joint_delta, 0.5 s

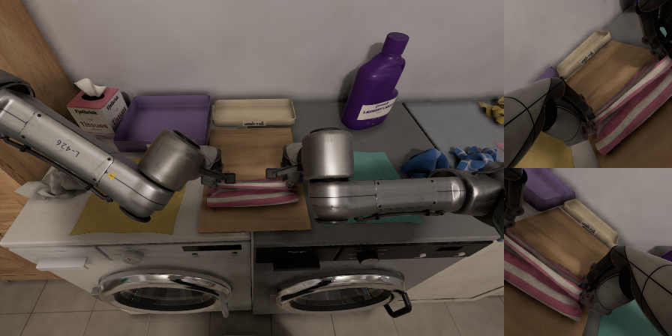R joints 52 46 -68 140 28 -100 89, 507 -94 71, 0 0 -100, 100 8 0, 0, tips 18 47 132, 26 60 135, 6 59 135, -11 55 131. L joints 92 54 -114 142 29 -73 120, 498 95 70, -1 0 -100, -99 11 1, 0, tips 19 -50 131, 25 -64 135, 6 -61 134, -11 -58 131. Torso joints 706. Base. Head 0 49. Camera 133 0 552, 66 0 -75, 0 -100 0

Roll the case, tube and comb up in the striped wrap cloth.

R478497478507465500506500t501514494i497490496m500496498r500500500 L480485482507466481523500t500490496i498511496m500502499r500500500 B500500500
